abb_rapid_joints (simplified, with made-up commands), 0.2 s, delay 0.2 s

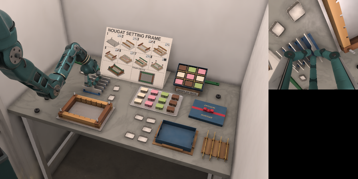R joints -25 25 85 -35 -90 -124, 531 137 65, 0 0 -100, -79 62 0, 10, tips 0 -16 150, 10 6 149, -11 6 149. Torso joints 744. Base. Camera -198 -873 1012, 57 53 -63, 68 -74 0
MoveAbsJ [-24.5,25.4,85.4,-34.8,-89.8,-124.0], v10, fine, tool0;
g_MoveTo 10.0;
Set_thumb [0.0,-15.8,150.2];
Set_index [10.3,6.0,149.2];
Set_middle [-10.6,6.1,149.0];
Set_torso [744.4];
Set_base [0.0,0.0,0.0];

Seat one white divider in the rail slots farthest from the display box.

MoveAbsJ [-24.5,24.5,83.2,-34.9,-86.9,-122.1], v80, fine, tool0;
g_MoveTo 25.0;
Set_thumb [0.0,-19.6,152.6];
Set_index [18.7,10.8,153.8];
Set_middle [-18.9,10.6,153.8];
Set_base [-0.3,0.0,0.0];
